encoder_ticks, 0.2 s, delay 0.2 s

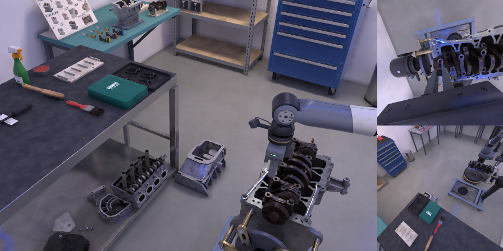R joints -18 51 36 0 93 -167, 632 189 1101, 0 0 -100, 9 -100 0, 13. Torso joints 530. Base. Camera 480 1025 1864, 37 -71 -60, -88 -48 2
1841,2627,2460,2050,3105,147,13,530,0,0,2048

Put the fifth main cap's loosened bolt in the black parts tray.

1840,2629,2395,2049,3169,149,0,530,0,0,2048
